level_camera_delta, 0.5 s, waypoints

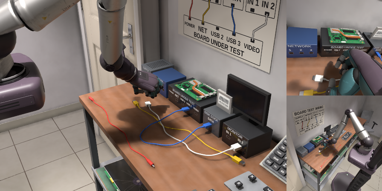R -10 564 1072, 0 91 41, 100 0 2, 17, tips 17 25 107, 17 69 108, 6 44 74, -10 40 66, -22 39 60. Base. Camera 637, -2 47 88, 100 5 0

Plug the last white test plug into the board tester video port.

R482505509502474501501t501499500i500501500m500500500r500500499l500500500 B500500500
